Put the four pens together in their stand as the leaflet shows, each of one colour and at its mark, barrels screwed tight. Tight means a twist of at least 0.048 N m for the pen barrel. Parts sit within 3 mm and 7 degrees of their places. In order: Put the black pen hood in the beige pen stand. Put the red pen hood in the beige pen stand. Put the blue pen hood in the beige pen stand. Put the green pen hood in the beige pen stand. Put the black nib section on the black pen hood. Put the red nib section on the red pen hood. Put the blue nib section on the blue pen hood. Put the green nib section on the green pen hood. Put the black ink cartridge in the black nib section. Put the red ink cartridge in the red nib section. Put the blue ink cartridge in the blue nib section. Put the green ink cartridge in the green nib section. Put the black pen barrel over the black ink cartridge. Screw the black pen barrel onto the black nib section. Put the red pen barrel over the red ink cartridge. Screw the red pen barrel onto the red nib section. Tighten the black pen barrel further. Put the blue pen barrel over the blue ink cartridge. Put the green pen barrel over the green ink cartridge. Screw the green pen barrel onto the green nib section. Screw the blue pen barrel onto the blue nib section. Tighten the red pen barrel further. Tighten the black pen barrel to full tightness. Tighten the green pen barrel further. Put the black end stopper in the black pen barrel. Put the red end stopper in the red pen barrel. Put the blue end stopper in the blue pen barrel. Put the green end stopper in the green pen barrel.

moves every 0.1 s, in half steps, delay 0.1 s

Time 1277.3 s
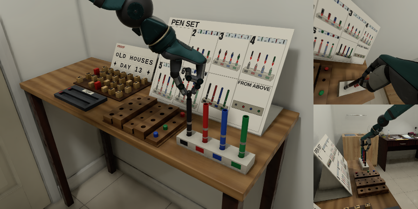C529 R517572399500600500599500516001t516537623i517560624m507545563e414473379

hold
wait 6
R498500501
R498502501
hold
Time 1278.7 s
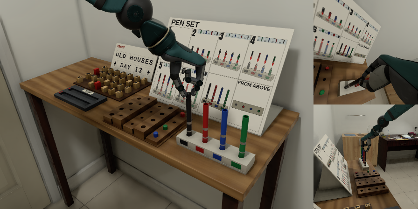C529 R516573399500600500599500516001t516537623i517560624m507545563e414474379

R500504500
hold
R502504499
R500504500
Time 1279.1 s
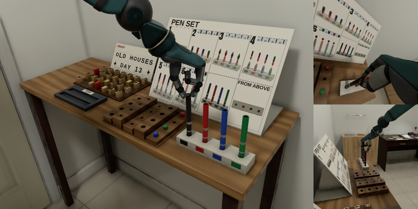C529 R516573399500600500599500516001t516537623i517560624m507545563e414474379

hold
R500504500
R501504502
R501506502
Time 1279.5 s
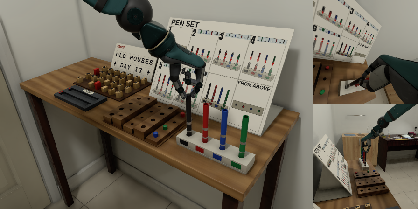C529 R516574399501600500599499516001t516537623i517560624m507545563e415474379

R500506500
R500500500
hold
hold
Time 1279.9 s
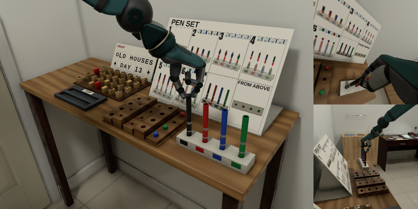C529 R517574399501600500599499516001t516537623i517560624m507545563e415474379

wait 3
R499502498
R499504498
hold
R500506500
hold
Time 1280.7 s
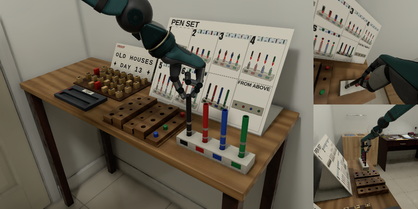C529 R516574399501600500599499516001t516537623i517560624m507545563e415474379

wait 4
R500502500
R500500500t503510497
R500498500
R500496500
R500494500
R500494500
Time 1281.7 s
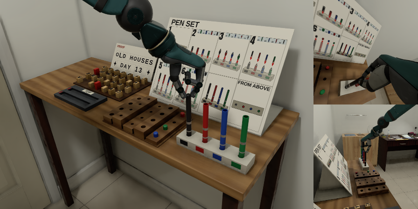C529 R516573399500600500599500516001t517536623i517560624m507545563e414474379

R500496500
hold
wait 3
R500502500
R500504500
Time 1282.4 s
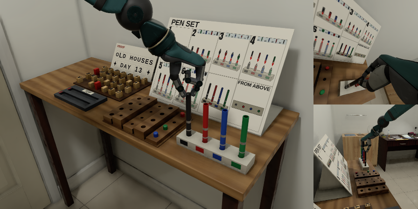C529 R516573399500600500599500516001t517536623i517560624m507545563e414474379

R500504500
R500504500t500507498i500493498
Rt500503499i500498499
Rt500499500i500501500
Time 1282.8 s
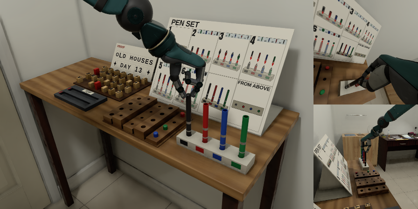C529 R516574399500600500599500516001t517536623i516560624m507545563e415474379

Rt501497500i501503500
Rt501496500i501504500
Rt500497500i500503500
Rt499495500m500499503
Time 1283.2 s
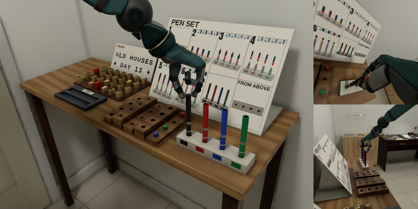C529 R516574399500600500599500516007t518533624i517564624m507545563e415474379

Rt498495501i499501501m500498507
Ri499502501m500498507
Rt499497501m500499507
Ri499501500
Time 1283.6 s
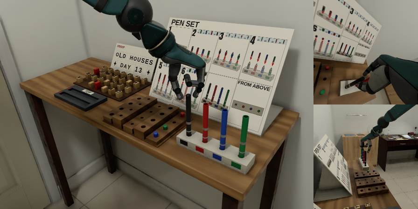C529 R516574399500600500599500516012t516528624i516566625m507543569e415474379

Rt499499500
Rm499501502
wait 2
R500496500m500500501
R500490500
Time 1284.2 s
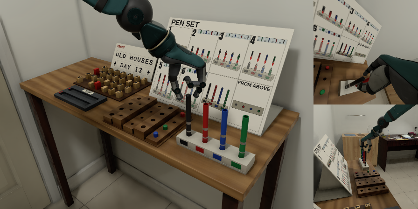C529 R516574399500600500599500516014t515526625i515567625m506544574e415474379

R500482500
R499478503
R500474513500498500500
R500476527500494500500t500498500i500502500
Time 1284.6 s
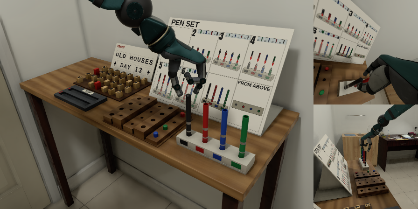C529 R516571399501600500599499516014t515526625i515567625m506543574e413473379

R497490544500492500500
R496506560500490500500
R495528572500488500500
R497546575500486500500
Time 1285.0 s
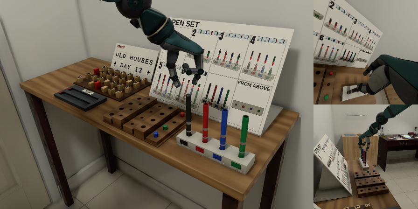C529 R516568407500600500598500521017t515525625i515569625m506544574e413473382

R496562573500488500500
R497572568500488500500
R497574553500492500500
R496570538500494500500
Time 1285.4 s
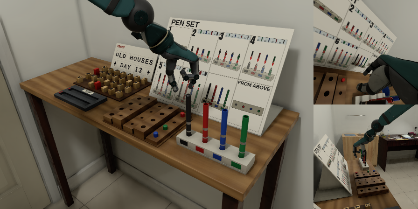C529 R515580422500600500595500530017t515524625i515569625m506544574e418479388

R496562524
R496552515
R500538509502500499500
R500526504
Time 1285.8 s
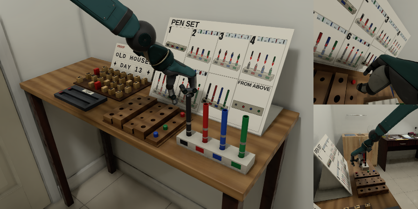C529 R514594428500600500594500533017t515524625i515569625m506544574e424486392

hold
R498504501
hold
hold
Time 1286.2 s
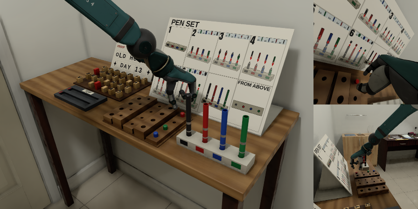C529 R514597428500600500595500533017t515524625i515569625m506544574e425487393

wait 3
R501506502t500504499i500498499
R501514502t501509499i501494499m500500498
R501520502t500504500i500498500m500500499
R500520500t500506499i500495500m500500498
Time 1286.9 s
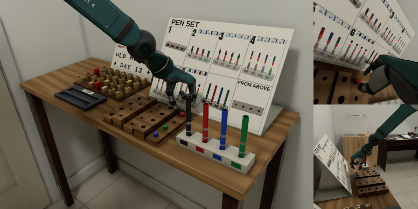C529 R514598428500600500594500533012t515528624i516567625m506544574e425488393

R500520500t499496501i499502501m500500501
R500518500
R500516500
R501514502t500498500
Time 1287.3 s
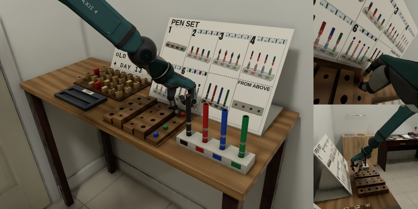C529 R515602428500600500594500533011t515528625i515566625m506543573e427490394

R503510501
R500508500
hold
R499502498
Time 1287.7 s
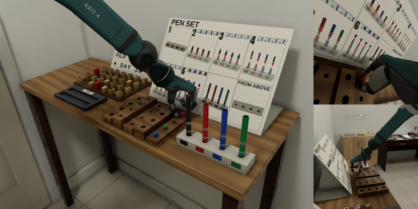C529 R515604429500600500594500533014t515527625i515567626m506543574e428492394

R500502500
hold
hold
hold
Rt501500500
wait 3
R500500500t500505500i500494500
hold
Rt500505500i501493500
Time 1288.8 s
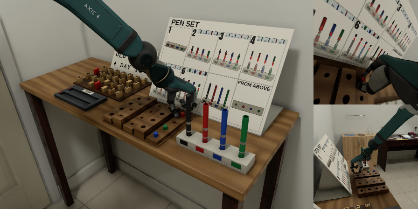C529 R515605428500600500594500533010t515529625i515565626m506543574e428492394

Rt500505500i501493500
Rt500505500i501493500
Rt500505500i501493500
Rt500503499i501495498
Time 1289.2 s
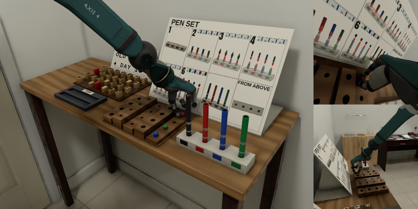C529 R515604428500600500594500533003t515533625i516559626m506543574e428492394

Rt501508497i502490496m500500498
Rt501513495i502486494m500500497
Rt501514495m500500497
R500498500t501511496i502489496m500500497
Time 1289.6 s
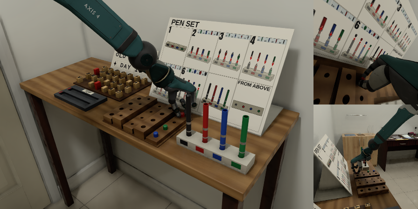C529 R515605428500600500594500533002t515534624i516557626m506544572e428492394

R500494500t500507498i501493498m500500497
R500490500t501505499i501494498m500500497
R500486500m500500497
R500480500m500500497
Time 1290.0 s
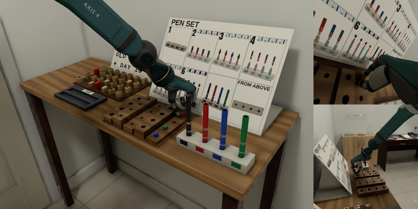C529 R515604429500600500594500533002t515534624i516558626m506544569e427491394

R499474498t501507498
R499466498
R501456497
R504444494
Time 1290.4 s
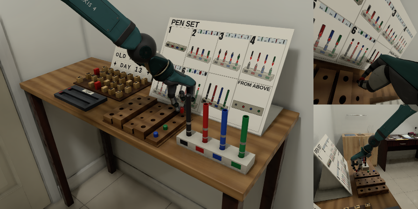C529 R515597428500600500594500533002t515533624i516558626m506544566e425487393

R504434489500502500500
R506426481500504500500
R508420471500504500500
R513422463498506501500
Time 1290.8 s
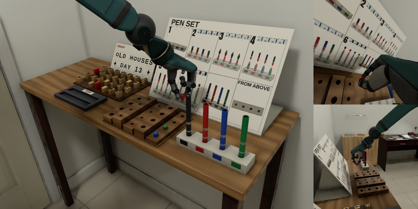C529 R516583425500600500595499531002t515534624i516558626m506544566e419480389

R517426452499508503500
R519436439501512502500
R521446430500514500500
R521462421500514500500
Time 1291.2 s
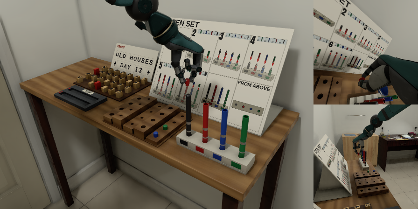C529 R518570417500600500597500526002t515534624i516558626m506544566e416476385

R522478418500514500500
R522492422500514500500
R520500430500512500500
R517508443498508501500
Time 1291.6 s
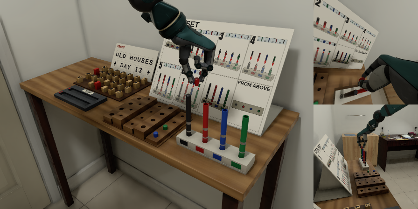C529 R524565399500600500599500515002t515534624i516558626m506544566e416476379

R514514455500506500500
R510516471500504500500
R506514481499504498500
R504508489
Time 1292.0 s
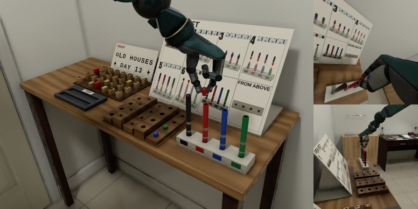C529 R526567392500600500599500510002t515534624i516558626m506544566e418477377

hold
R500500500
hold
hold
R500500500500500500500
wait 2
R500502500
R501506502
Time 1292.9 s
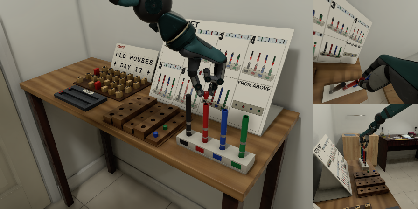C529 R526568391500600500600500510002t515534624i516558626m506544566e419477376

R501510502
R501510502
R500510500
R498510501
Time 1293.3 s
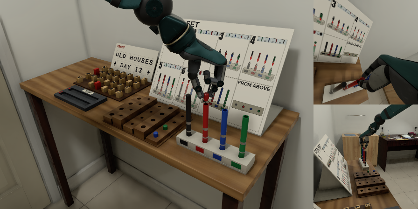C529 R527570391500600500600500510002t515534624i516558626m506544566e419478377

R498510501
R500508500
R500506500
hold
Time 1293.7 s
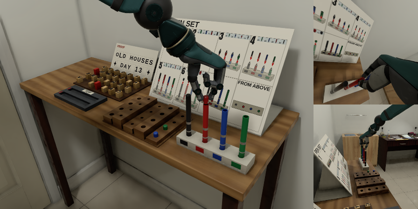C529 R527572391500600500600500510002t515534624i516558626m506544566e420479377

hold
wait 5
R500502500
hold
R500504500
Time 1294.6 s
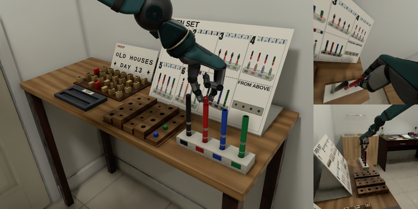C529 R527572391500600500600500510002t515534624i516558626m506544566e420479377

hold
R500502500
R500502500
R500504500
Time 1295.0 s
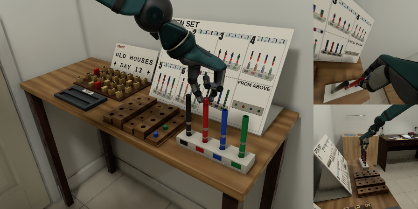C529 R527573391500600500600500510002t515534624i516558626m506544566e420479377

R500504500
R500504500
hold
R500504500
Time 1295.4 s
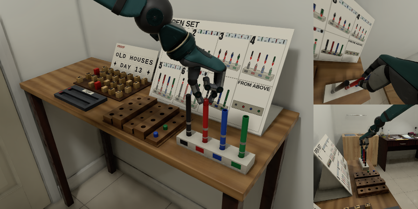C529 R527574391500600500600500510002t515534624i516558626m506544566e421479377

hold
R500506500
Rt502508498i501493498m500501499
R500506500t502507498i501494498
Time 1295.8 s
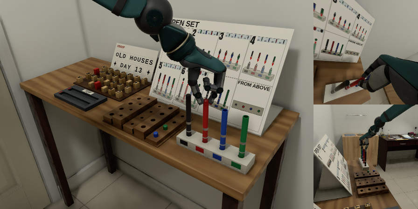C529 R527574391500600500600500510002t516534624i516558626m506544566e421479377

R500506500t502508498i501493498m500500499
R500508500t501510497i501491497m500500498
R500500500t501511496i501489496
hold
hold
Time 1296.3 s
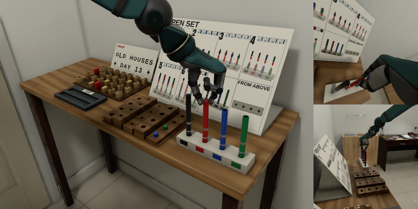C529 R527574391500600500600500510002t516534624i516558626m506545564e421479377

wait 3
R500500500t501507498i501494498
R498498501t501506499i501495499
R498496501m500500501
R500494500
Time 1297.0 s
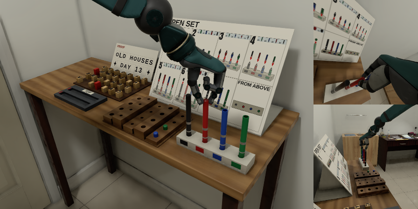C529 R526574391500600500600500510003t516534624i516558626m506545563e421479377

hold
hold
R500498500
hold
hold
